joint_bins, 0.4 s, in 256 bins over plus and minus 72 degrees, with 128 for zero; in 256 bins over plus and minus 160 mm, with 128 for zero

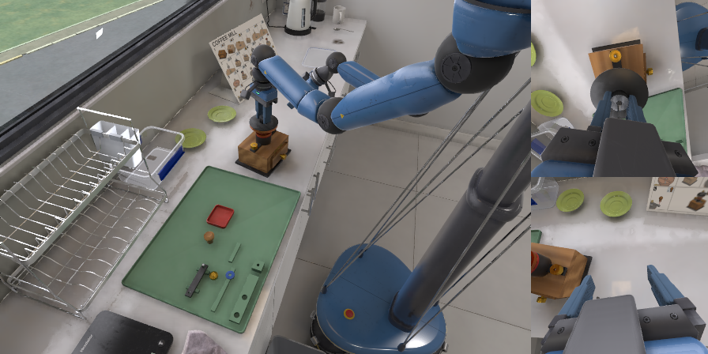R joints 6 8 95 19 -67 -29, 621 -206 1002, 61 24 -75, 36 -93 0, 94. L joints -20 39 65 0 -104 -90, 619 21 1044, 0 0 -100, -94 33 0, 29. Torso joints 822. Base. Camera 91 845 1737, 37 -59 -71, -84 -54 1

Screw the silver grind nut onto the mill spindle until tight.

128 128 128 128 128 128 255 128 128 127 128 128 88 1 128 128 128 128
